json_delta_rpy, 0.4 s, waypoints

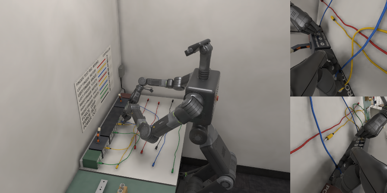R 590 -271 33, 55 0 -84, -23 96 -15, 1, tips 19 35 107, 18 57 108, 6 45 63, -10 43 56, -22 42 50. L 560 -28 33, 54 27 -80, -22 96 17, 1, tips 18 -36 106, 20 -57 108, 7 -45 63, -10 -43 55, -22 -42 50. Base. Camera -180 1482 1296, 29 -80 -53, -94 -34 -1

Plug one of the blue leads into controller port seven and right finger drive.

{"right": {"position": {"x": 9.9, "y": 1.7, "z": 1.1}, "rotation": {"roll": 0.1, "pitch": -2.4, "yaw": 0.0}, "grip": 0.00, "thumb": {"thumb_x": -0.3, "thumb_y": 11.5, "thumb_z": -6.5}, "index": {"index_x": 2.4, "index_y": -10.4, "index_z": -6.1}, "middle": {"middle_x": 0.0, "middle_y": -0.7, "middle_z": -0.3}, "ring": {"ring_x": -0.1, "ring_y": 0.0, "ring_z": 0.1}, "little": {"little_x": 0.5, "little_y": -0.6, "little_z": 0.0}}, "left": {"position": {"x": 9.0, "y": 1.4, "z": 0.2}, "rotation": {"roll": 0.4, "pitch": -1.1, "yaw": 0.0}, "thumb": {"thumb_x": 2.0, "thumb_y": -10.7, "thumb_z": -5.6}, "index": {"index_x": 0.4, "index_y": 9.6, "index_z": -5.6}, "middle": {"middle_x": 0.0, "middle_y": 0.3, "middle_z": -0.2}, "ring": {"ring_x": -0.1, "ring_y": 0.0, "ring_z": -0.2}, "little": {"little_x": 0.6, "little_y": 0.6, "little_z": 0.2}}, "base": {"forward": -0.1, "left": 0.0, "turn_left": 0.0}}
